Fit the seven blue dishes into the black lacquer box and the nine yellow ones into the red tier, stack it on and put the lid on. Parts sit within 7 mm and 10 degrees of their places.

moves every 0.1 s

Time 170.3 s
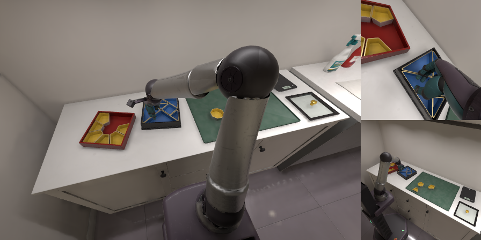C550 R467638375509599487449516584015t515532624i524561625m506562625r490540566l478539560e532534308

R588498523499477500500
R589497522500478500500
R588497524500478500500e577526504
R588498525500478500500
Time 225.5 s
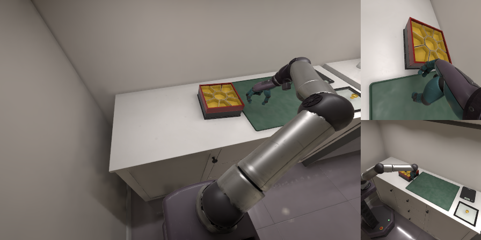C550 R607634396513599493413514547052t515513624i524580625m506580625r490540566l479539560e588563312

R562524480506515510500
R551521484506512508500
R534514489504508506500
hold
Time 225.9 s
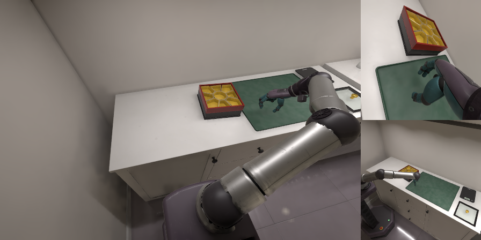C550 R622641392502600497419504558052t515513624i524580625m506580625r490540566l479539560e597573308

R507502496501502501500
hold
hold
R499499499
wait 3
R497499499
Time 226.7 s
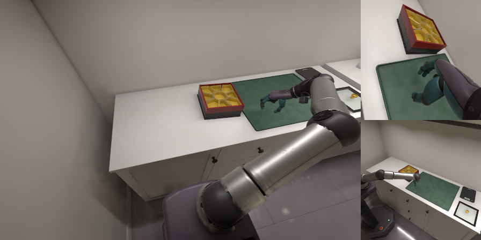C550 R623641391502600498420503559052t515513624i524580625m506580625r490540566l479539560e598574307

hold
hold
hold
hold
B500499500
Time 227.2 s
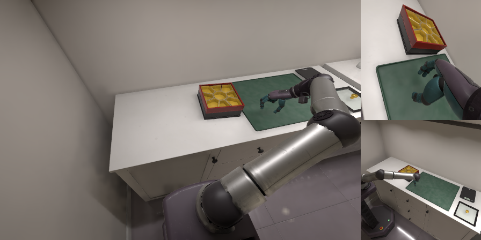C550 R623641391502600498420503559052t515513624i524580625m506580625r490540566l479539560e598573307

B500495500
B500489500
B500482500
B500475500
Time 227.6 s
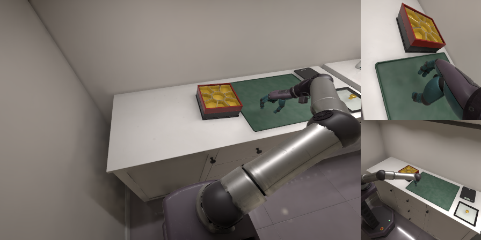C550 R623641391502600498420503559052t515513624i524580625m506580625r490540566l479539560e599573307

B500468500
B500463500
B500458500
B501452501
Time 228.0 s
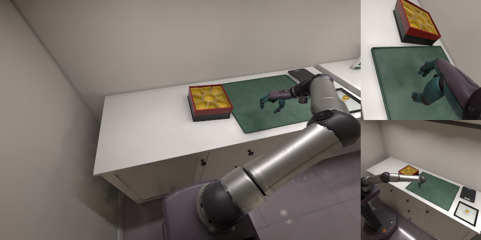C550 R623641391502600498420503559052t515513624i524580625m506580625r490540566l479539560e599573307

B501447501
B500443500
B500439500
B500436500
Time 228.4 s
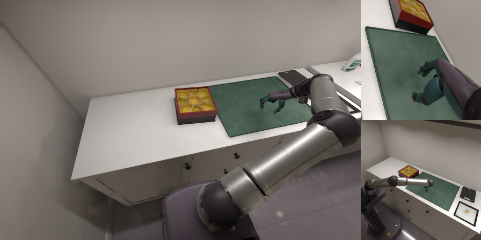C550 R623641391502600498420503559052t515513624i524580625m506580625r490540566l479539560e599573307

B501433501
B501431501
B501429500
B500428500
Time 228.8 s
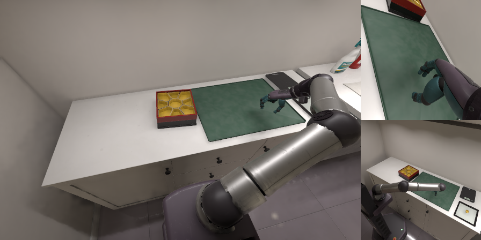C550 R623641391502600498420503559052t515513624i524580625m506580625r490540566l479539560e598573307

B500428500
B500429501
B501430501
B501431500
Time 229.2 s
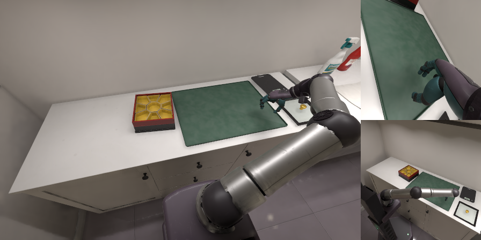C550 R623641391502600498420503559052t515513624i524580625m506580625r490540566l479539560e598573307

B500433500
B500436500
B500439501
B500443500
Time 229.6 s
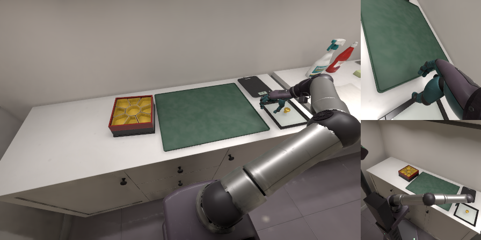C550 R623641391502600498420503559052t515513624i524580625m506580625r490540566l479539560e598573307

B500448500
B501453500
B501458501
B500464501
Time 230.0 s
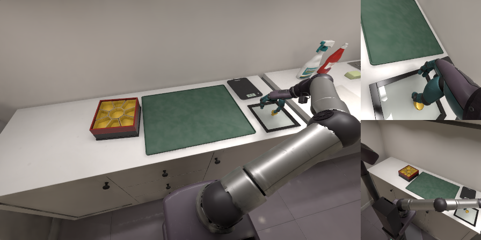C550 R623641391502600498420503559052t515513624i524580625m506580625r490540566l479539560e598573307

B500470500
B500476500
B500482500
R499499499 B500489500
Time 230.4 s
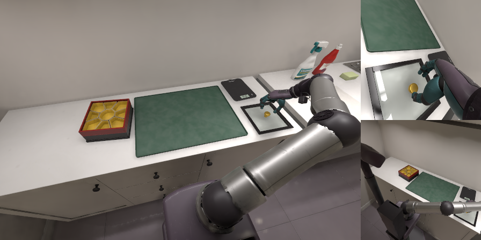C550 R622641391502600498420503559052t515513624i524580625m506580625r490540566l479539560e598573307

hold
hold
hold
hold
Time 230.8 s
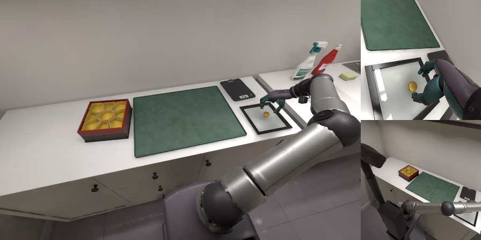C550 R623641391502600498420503559052t515513624i524580625m506580625r490540566l479539560e598573307

hold
R502506498501500501500t500505500i500496500m500496500
R503512497
R504518496502501502500t500501500i500500501m500500501
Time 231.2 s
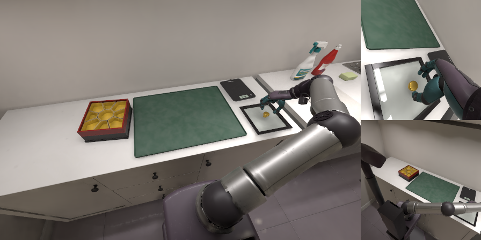C550 R623643391501600498419502559046t515516624i524577625m506577625r490540566l479539560e599574307

R503519496t500510499i500496500m500496499r500500499l500500499
R501519497t500501500i500499500m500498500r499500500l500499500
R499517497t500509499i500494499m500495499r500500499l500500499
R499511498t500497501i500501500m500500501r500500501l500500501
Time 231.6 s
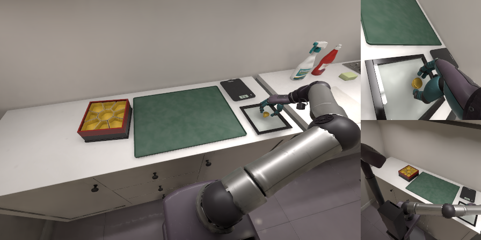C550 R624649391500600499420500560039t515521624i524575625m506575625r490540566l479539559e601577306

hold
hold
hold
hold
Rt500505500i500495500m500495500r500500499
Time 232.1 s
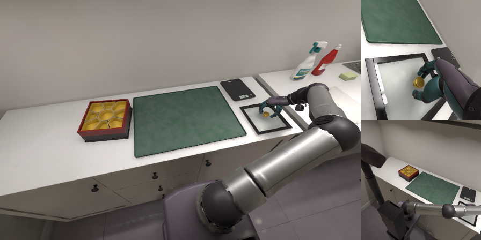C550 R624651390500600499420500560042t515519625i524576625m506575626r490540567l479539560e601577306

hold
Rt500505500m500494500
Rt500505500i500495500m500494500
Rt500504500m500494500
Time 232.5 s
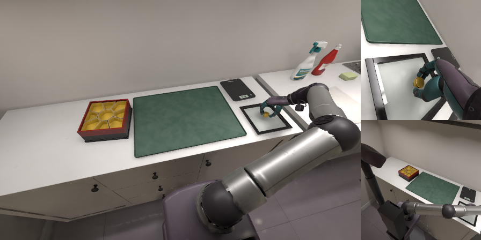C550 R624651391500600500420500560029t515525625i524569625m506568626r490540566l479539560e601577306

Rt500504500i500495500m500499500
Rt499500500i500495500
Rt500503499i500499500m500496499
Rt500509498i499497499m500493498r500500498l500500498
Rt501512497i499496498m500492497r500500497l501500497
hold
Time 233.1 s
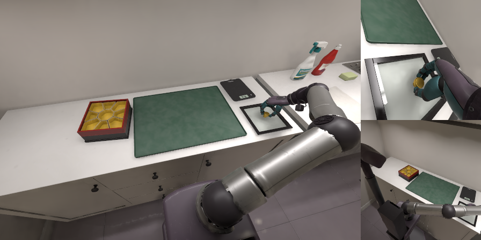C550 R624651390500600499420500560025t515527624i524567625m506567626r490540564l479539558e601577306

Ri499495499r500500497l501501497
Rt501511497m500493498r500500497
Rl500500498
R499494499r500500497l500500498
R499485499
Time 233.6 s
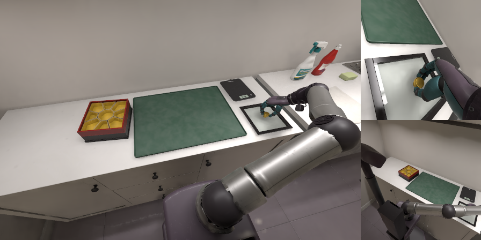C550 R624651390500600499420500560025t515527624i523567625m506567626r490540560l479540555e601577306

R496470499r500501497l500501498
R491455499t501513497i500494498m500492497l500501498
R480444499t501514496i499493498m500491497r500501498l500501498
R463440498500501500500t501516496i499492498r500501498l500501498
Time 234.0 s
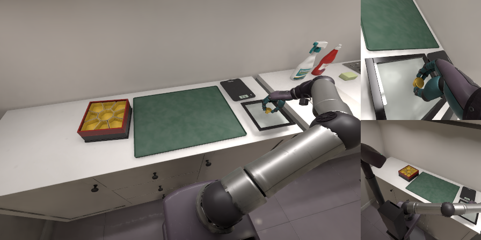C550 R622639390500600500420500560025t516527624i524567625m507567626r490541557l478541552e598572305

R445445497
R430455495r499501499
R419468493500501501500r499502500
R415480493
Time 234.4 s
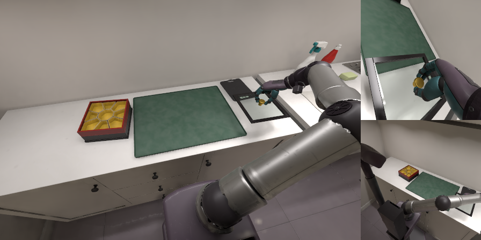C550 R603624390500600500421501561024t516527624i524567625m507566626r490542556l478542551e589556298

R411488493
R410494494500501500500
R409497493
R410498492500501500500
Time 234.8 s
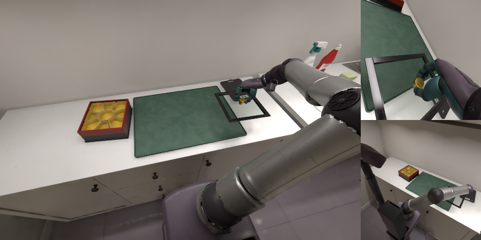C550 R575622388500600499421501562024t516527624i524567625m507567626r490543556l478542551e577543293

R411499492e466477490
R412500493500502500500e468481493
R411501494e468483496
R410501493
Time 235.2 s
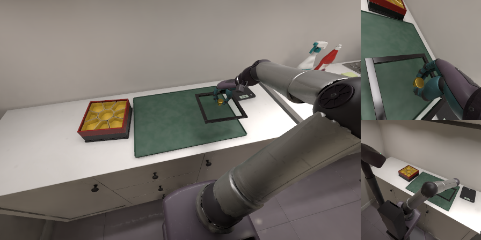C550 R547622386500600499422501563024t516527624i524567625m507567626r490543556l478542551e567537290

R409500492501501501500
R409500492
R408499492501501501500
R406498492500501500500
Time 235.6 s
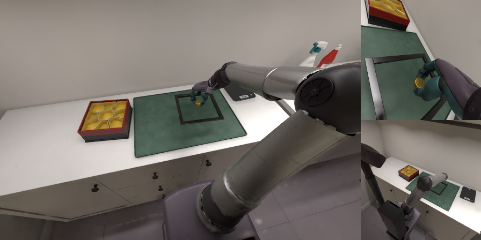C550 R518622384500600500423500564024t516527624i524567625m507567626r490543556l478542551e556533291

R405497491500501500500
R405499491
R406500492501501501500
R407500493501501501500
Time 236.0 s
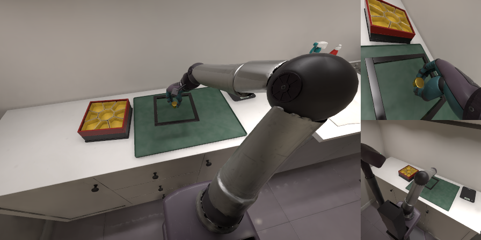C550 R488623381500600499424501564024t516527624i524567625m507567626r490543556l478542551e545531296

R408499494501502501500
R409499494
R410498494
R412499493500501500500
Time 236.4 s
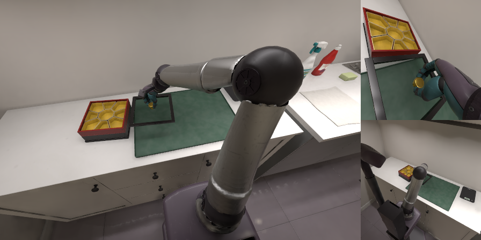C550 R459623380500600499425501566024t516527624i524567625m507567626r490543556l478542551e533532303

R413498493
R413498493501501500500
R413498493
R414497494501501501500
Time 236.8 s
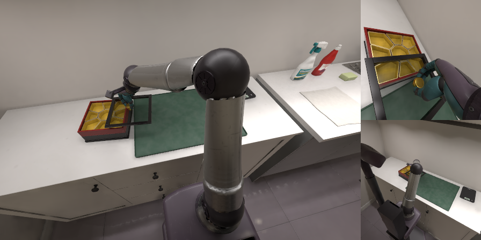C550 R431623378500600499425501566024t516527624i524567625m507567626r490543556l478542551e516536309

R420496495
R430496495501501501500
R443497496501501500500
R457499496
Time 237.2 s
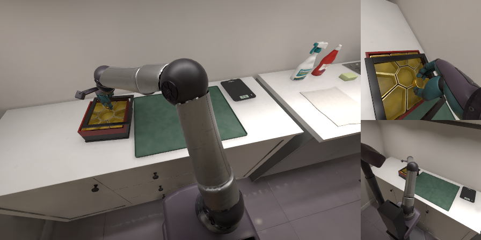C550 R408622377500600499426501567024t516527624i524567625m507567626r490543556l478542551e501543313

R471500497
hold
R494499499
hold
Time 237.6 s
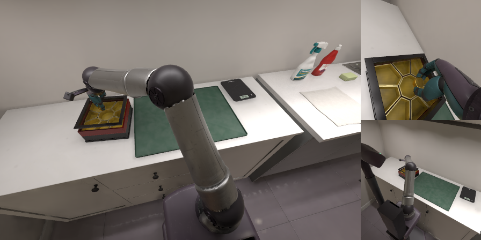C550 R400623376501600500426501567024t516527624i524567625m507567626r490543556l478542551e495546314

hold
hold
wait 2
R503498499
hold
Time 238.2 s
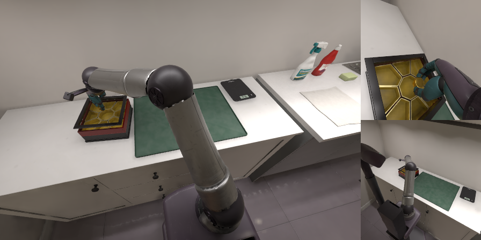C550 R400623376500600500426500567024t516527624i524567625m507567626r490543556l478542551e495547314

hold
hold
R502498499
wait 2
R502502500
R502506500501500500500
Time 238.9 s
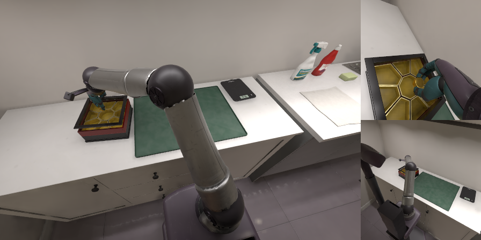C550 R401623376500600500426500567024t516527624i524567625m507567626r490543556l478542551e495546314

R502509500
R502511499502500500500
R502510500
R501510500
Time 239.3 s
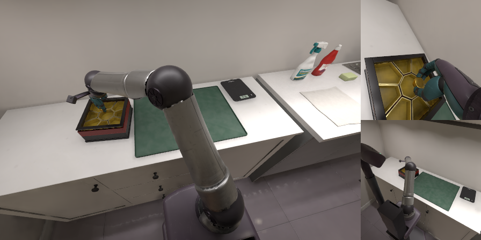C550 R401627376500600501426499567024t516527624i524567625m507566626r490543556l478542551e494547314

R500508500
R500507499
hold
R502502499
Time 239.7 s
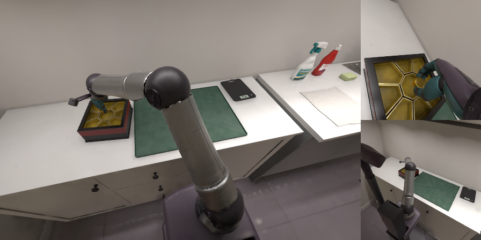C550 R400629377500600502426499567024t516527624i524567625m507566626r490543556l478542551e493547314

hold
hold
R501498499
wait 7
Rt501511498i500495499m499493498
Rt500503499i500499499m500498499
Rt500499500i500501500m500501500
Rt500497500i499504500m501504500
Rt500495500i500505500m500506500
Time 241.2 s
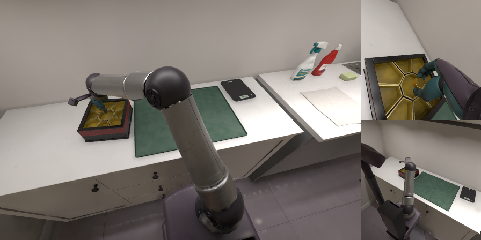C550 R400629377500600502426499567029t515525625i524569625m507569626r490543556l478542551e493547314

Rt500482500i500518500m500519499r500500503l500500503
Rt500484500i500514500m500515499r500498506l500499504
Rt500489500m500510499r500499504l501498506
Rr500498506l501499503
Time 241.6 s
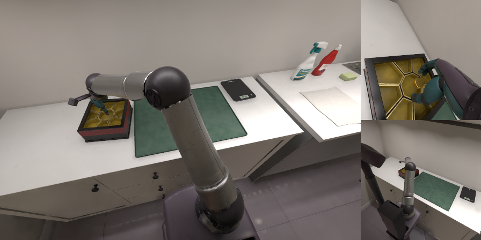C550 R400629377500600502426499567060t515509625i524584625m507585625r490542561l478540556e493547314

Rr500498504
R502497499l500500502
R501486500r500500502
R503472499
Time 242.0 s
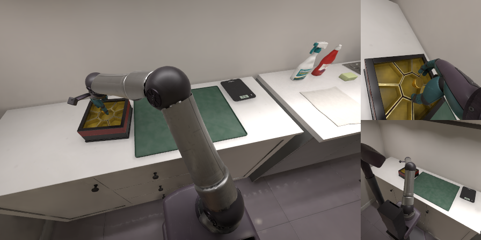C550 R400627377500600502426499567060t515509625i524584625m507585625r490540566l478540558e494547314

R509457493
R518449485l501499501
R531450474
R542458465
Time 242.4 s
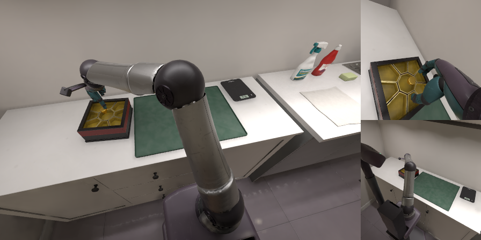C550 R406612372500600502426499567060t515509625i524584625m507585625r490540566l479539559e500541309

R550467458
R552474455
R550480458
R542484464
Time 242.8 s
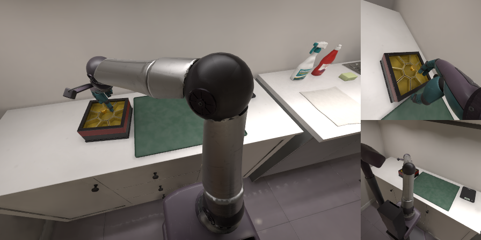C550 R422604359500600502426498567060t515509625i524584625m507585625r490540566l479539559e514531295

R528490476
R516495487
hold
hold
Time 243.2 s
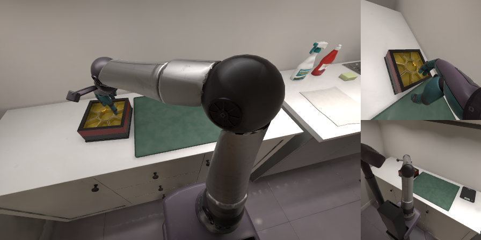C550 R427602355500600502426499567060t515509625i524584625m507585625r490540566l479539559e520528288

hold
hold
R507508508498506502500t500504500i500495500m500495500
R512516518496511505500
R517525528494517507500t500504500i500495500m500495500
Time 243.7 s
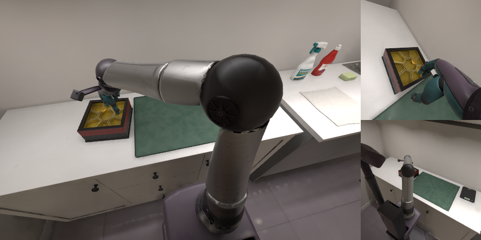C550 R429605358498600499431499572053t515512625i524580625m507581625r490540566l479539559e519529289

R520528534493520509500t500504500i500495500m500495500
R521531535492521510500t500504500i500495500m500495500
R522532536493522510500t499504500i500495500m500495500
R522533534494522511500t499504500i500495500m500495500
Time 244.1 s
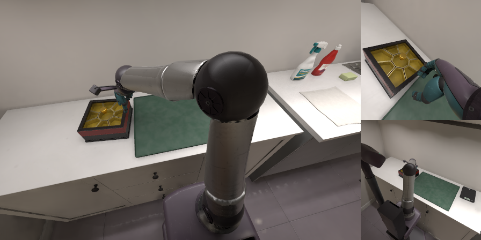C550 R434615369486599493449499586043t515517625i524574625m507575625r490540566l479539559e518530294

R520536532494522511500t500504500i500495500m500495500
R516539529495522512500t500505500i500495500m500495500
R512543525496522512500t500505500i500495500m500495500
R507546518497522512500t500505500i500495500m500495500
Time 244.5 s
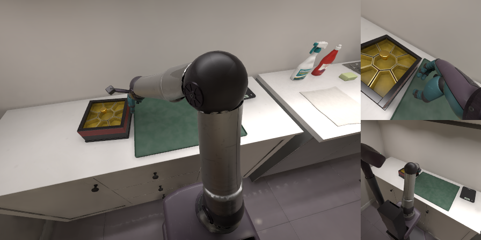C550 R438628378472596492472500596031t515522625i524568625m507569625r490540566l479539559e514533299

R502548513498521511500t500505500i500495500m500495500
R497548508499516508500t500505500i500495500m500495500
R493547504t500506500i500495500m500495500
R492541501500504502500t500506500i500495500m500495500
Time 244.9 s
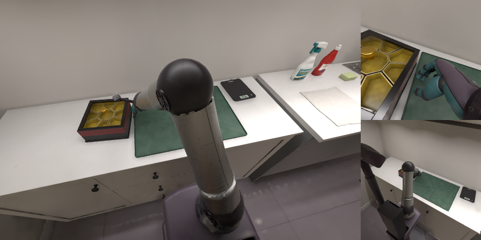C550 R436643381463593495488500599019t515528625i524562625m507563625r490540566l479539559e502537302

R493533499t500506500i500495500m500495500
R496521498t500506500i500495500m500495500
Rt500506500i500495500m500495500
Rt500506500i500495500m500495500
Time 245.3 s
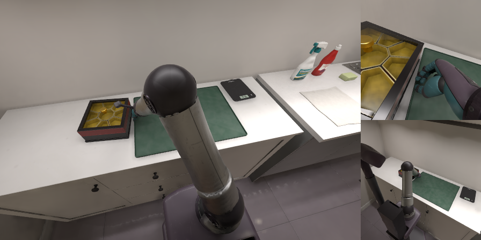C550 R435650381463593496488500599006t515535625i524556626m507556625r490540566l479539559e496541304

Rt500506500i500494500m500495500
Rt500506500i500495500m500495500
Rt500503500i500499500m500499500
Rt500507498i499496499m499496499r500500499
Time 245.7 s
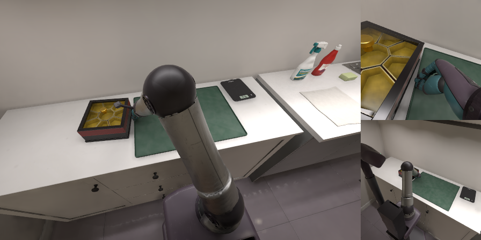C550 R435650381463593496488500599000t515540625i524552626m507552625r490540566l479539559e495541304

R498500499t501512495i498493497m499494497r500500497l500500498
R494501499t501517493i498491496m499492496l501500497
R490502499r500500497
R489502498i498493497r500500497l501501497
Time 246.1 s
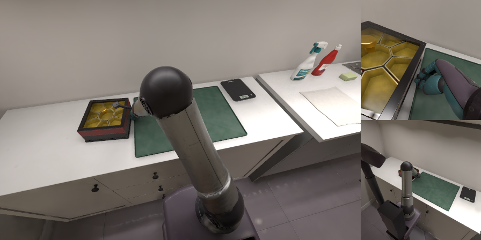C550 R432651381463593496488500599000t515544623i524550625m506550624r490540563l479539556e494542304

R489501498r500500497
R490501498r500500497l500500498
R490500499r500500497l500500498
R487499498l500500498
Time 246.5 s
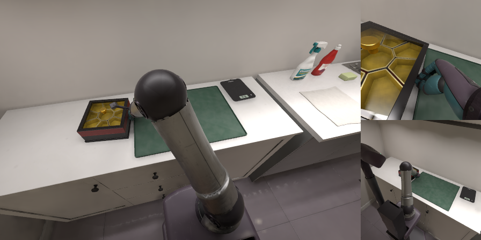C550 R430652381463593496489500599000t514544624i523548624m506550624r490540559l479540553e490543304

R484499498r500501497l500501498
R481499497l500501498
R481499497
R481499496r500501499l500501499
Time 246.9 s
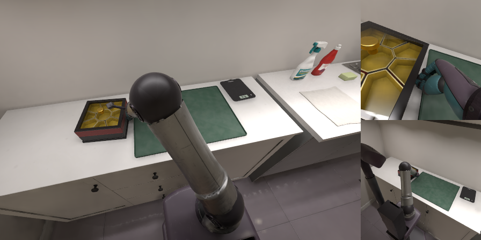C550 R426652381463593496489500599000t514543624i523547624m506550624r490541557l478541551e488544303

R481499497
R481499496r500501499
R481499496r499501499
R482499496r499502499
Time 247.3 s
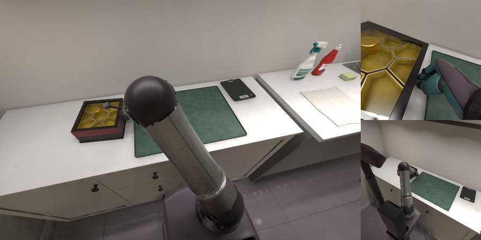C550 R422652381463593496489500599000t514543624i523547624m506550624r490542556l478542551e485545302

R483499496
R483499497
hold
hold
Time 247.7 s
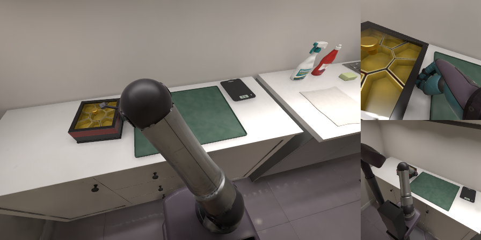C550 R419652380463593496489500599000t514543624i523547624m506550624r489543556l478542551e483547302

hold
hold
R503496496t503510496i500499500m500497498r500500501
R514491495500499500500t502493500i503514502m501512501l501498502
R524478490500499497500t501474501i502527502m501528502r500499505l500499505
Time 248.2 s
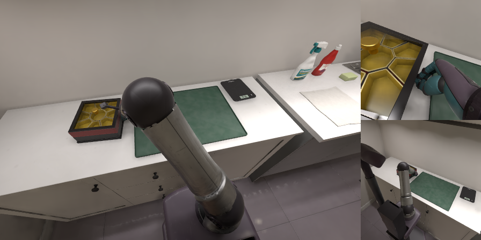C550 R421650379463593495488500599000t515542623i525554625m506555625r490543557l478541552e485546301

R532463486499499493500t501471501i501530501m500531501r500498505l501498505
R532450480497499488500t500472501i499520500m500523500l500499504
R528441475496499483500i498514499m500511499r500499502l500500502e535473470
R521436472495499479500i499507499r500500502l500500502
